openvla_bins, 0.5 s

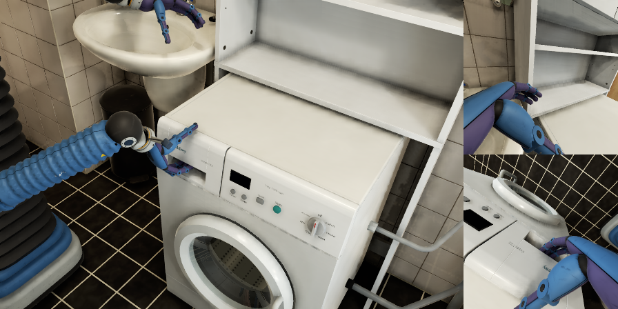R -115 -22 1192, 70 -25 67, -19 84 51, 114, tips 15 -23 140, 23 106 143, 6 106 142, -10 108 137. L -142 -369 1270, 61 79 7, -65 55 -52, 116, tips 15 27 139, 23 -111 142, 6 -111 142, -11 -111 137. Camera 844, 5 -78 -63

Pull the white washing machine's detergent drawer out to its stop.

128 128 128 128 128 128 205 128 138 131 128 119 128 128 119 128 128 118 128 128 128 128 128 128 128 255 128 128 128 128 128 128 128 128 128 128 128 128
